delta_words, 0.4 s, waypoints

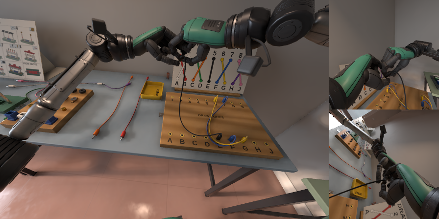R 54 116 351, -26 78 57, -86 -46 22, 2, tips 18 34 106, 20 56 108, 6 45 62, -10 42 57, -22 41 51. L 50 110 349, 86 47 -20, -49 66 -57, 11, tips 15 -28 125, 15 -66 125, 6 -43 70, -10 -40 63, -21 -39 57. Base. Camera 1162, 4 69 72, 100 -6 0

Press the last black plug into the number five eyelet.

R right 0 close 2t501507496i500490494m500500500r500500500l501499501 L left 1 down 4 away 5 close 1t500500500i500501500m500500503r500500503l500500503 B500500500
